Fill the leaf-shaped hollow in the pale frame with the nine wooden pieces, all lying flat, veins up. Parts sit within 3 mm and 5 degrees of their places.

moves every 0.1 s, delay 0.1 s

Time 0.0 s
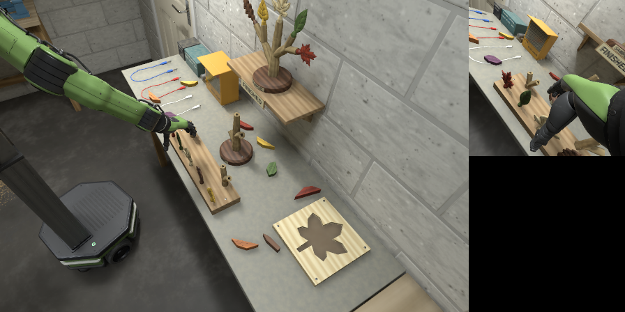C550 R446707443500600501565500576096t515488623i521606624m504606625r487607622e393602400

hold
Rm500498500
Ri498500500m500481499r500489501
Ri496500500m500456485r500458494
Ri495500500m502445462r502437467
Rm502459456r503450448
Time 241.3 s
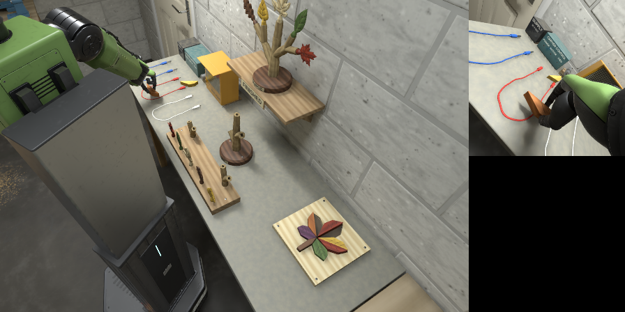C550 R398730550512599488574499568011t515529624i515565625m507545563r490542556e410655479

hold
R499497497500499500500
R498496495500498499500
R497494493500496499500
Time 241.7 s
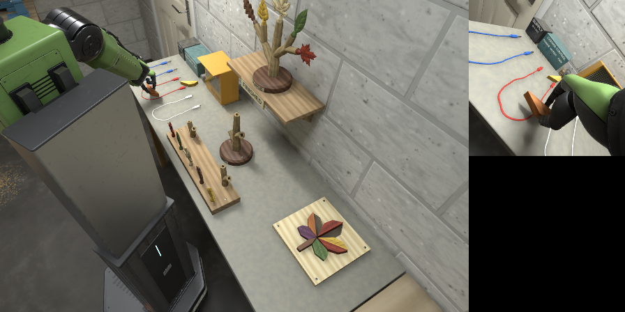C550 R397729549512599488573499568011t515529624i515565625m507545563r490542556e411655479

R497492490499494498500
R495490486499492498500
R494489481499490497500
R493488478499489497500
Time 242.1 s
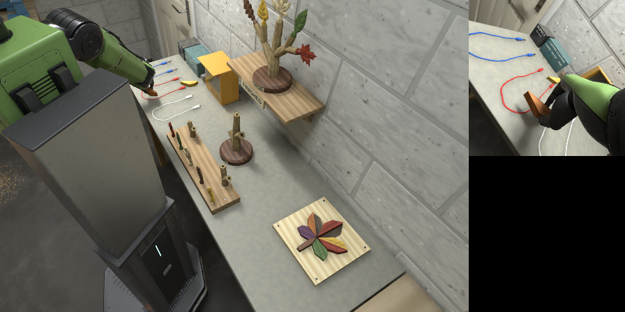C550 R396726545516598489566497575011t515529624i515565625m507545563r490542556e416657476

R493488476499489498500
R492488474498489498500t500512497i502489497r499501500
R492487473498489498500
R492486472498489499500
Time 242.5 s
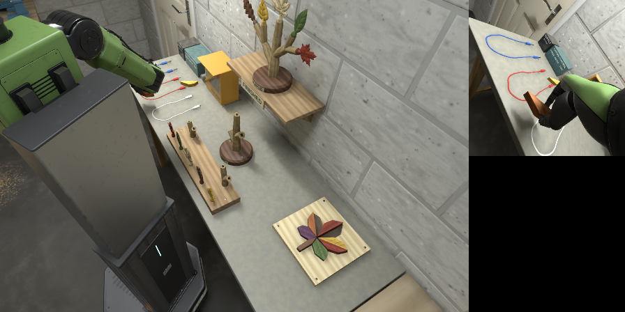C550 R393720534521597490553497585011t515529624i515565625m507545563r490543556e425658472

R492485472499488500500
R492484470498488500500
R492483469498487500500
R491482467498487500500
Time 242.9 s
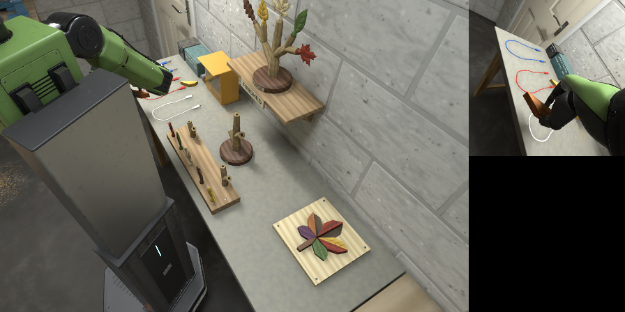C550 R390713523524597493537498593011t514529624i515565625m507545563r489543556e433658468

R492480466498487501500
R493479465499487501500
R494479465499486502500
R494478464498486502500
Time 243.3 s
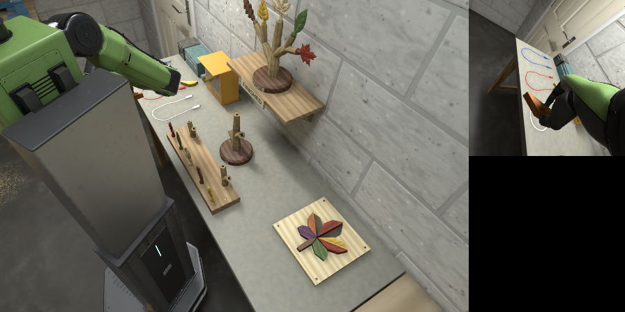C550 R387705509523597496518499598011t514529624i515565625m507545563r489543556e441656464

R494478463498486503500
R495481467498488503500
R497484472498490502500
R497488479498492502500
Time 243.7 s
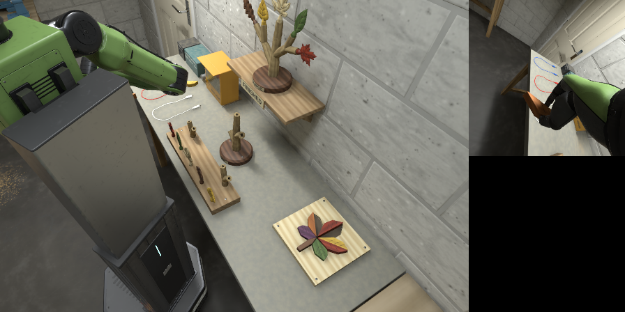C550 R384696495520598499500501600011t514529624i515565625m507545563r489543556e448653461

R497492486499494502500
R498496493
R499499497
hold
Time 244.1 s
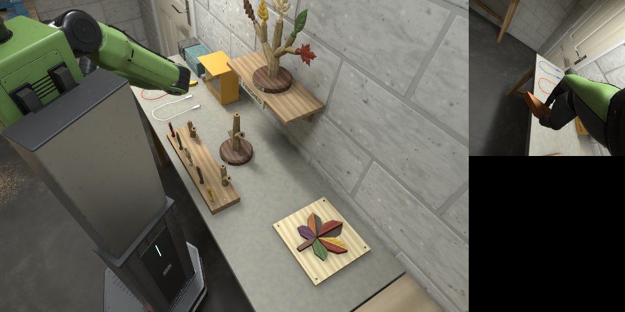C550 R384693490518598499493502600011t514529624i515565625m507545563r489543556e451652460

hold
hold
Rt502511497
B499500498
B495500490
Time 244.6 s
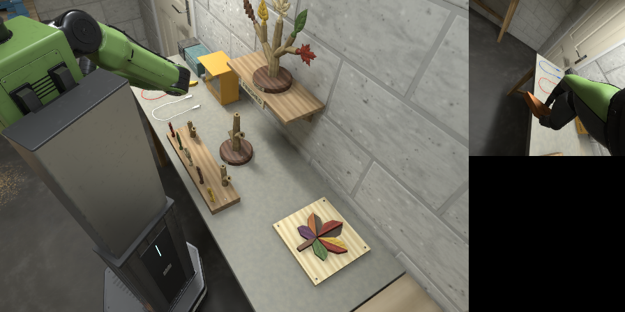C550 R383693490518598499493502600011t515529624i515565625m507545563r489543556e451652460

B490500479
B485500467
B480501457
B475501447
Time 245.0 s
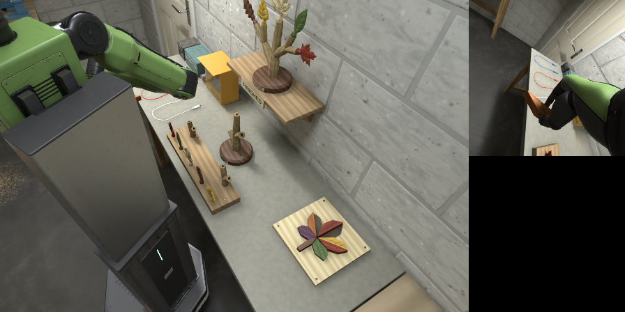C550 R395693488518598498499503600011t515529624i515565625m507545563r489543556e458652455

R502499499 B471502439
B468502432
B465502426
B462503422
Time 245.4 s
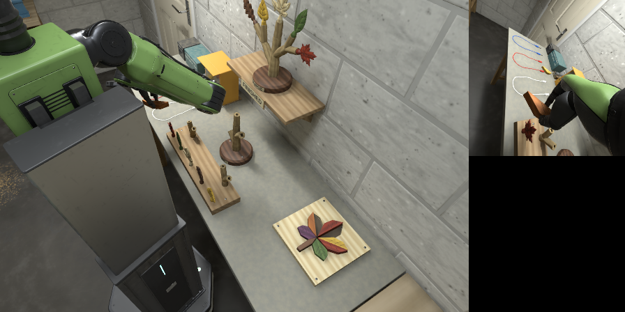C550 R425693479517598494518502598011t515529624i515565625m507545563r489543556e480652436

B461503418
B461503418
R500500499 B461503419
B462503420
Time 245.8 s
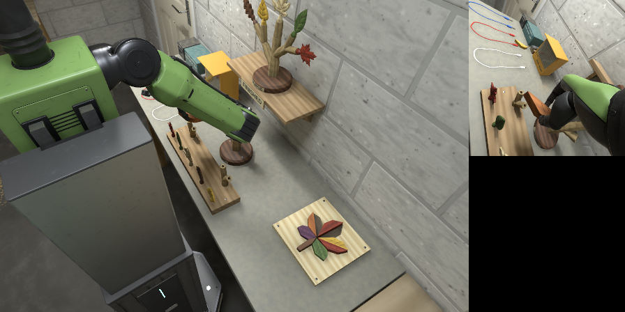C550 R462693459515598491540502591011t515529624i515565625m507545563r489543556e504652405

B464503424
B466503429
R499499500 B469502436
B473502445
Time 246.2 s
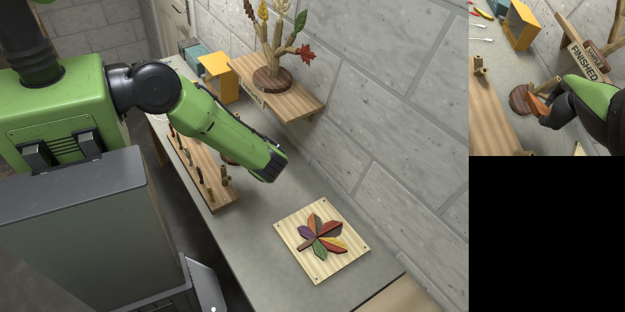C550 R490693434513598488559502580011t515529624i515565625m507545563r489543556e520652371

B477501453
B482501463
R499500502 B487501473
B493501484
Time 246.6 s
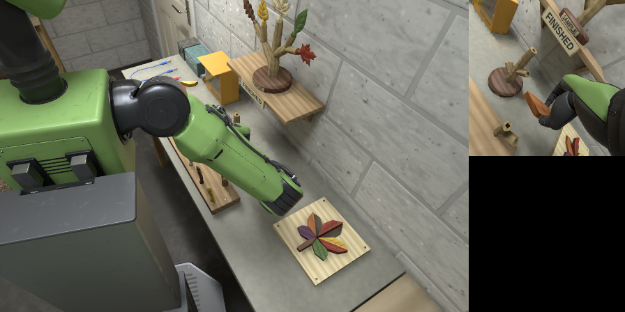C550 R503693416511598486569502572011t515529624i515565625m507545563r489543556e526652348

R499500503
hold
hold
R499500500
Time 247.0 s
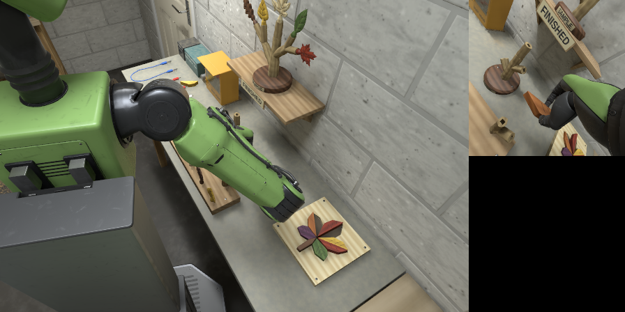C550 R505693414511598486570502571011t515529624i515565625m507545563r489543556e526652344

hold
hold
hold
hold
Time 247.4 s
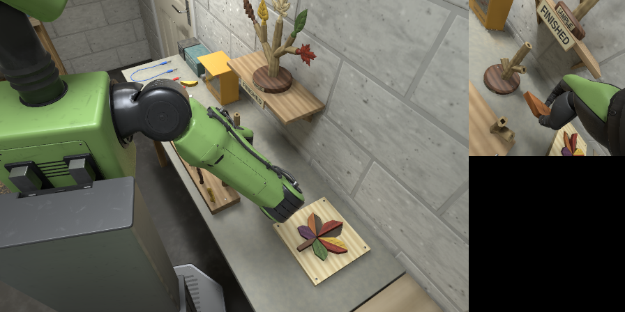C550 R505693414511598486570502571011t515529624i515565625m507545563r489543556e526652344

R503503500500498499500 B500500500
R506506500499495498500
R510511499498492497500
R512514500498490497500
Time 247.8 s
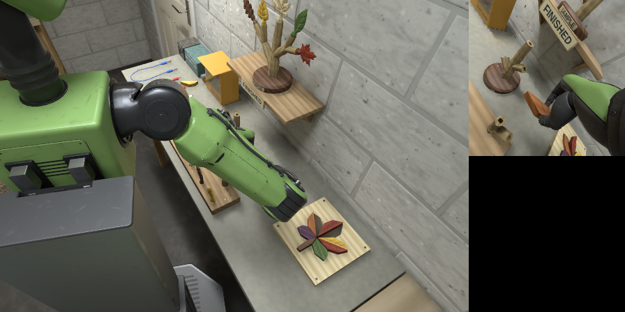C550 R507695414514598485567502574011t515529624i515565625m507545563r489543556e527650343

R516517500498488496500
R518519501497485496500
R520520500497484496500
R520519499497484497500
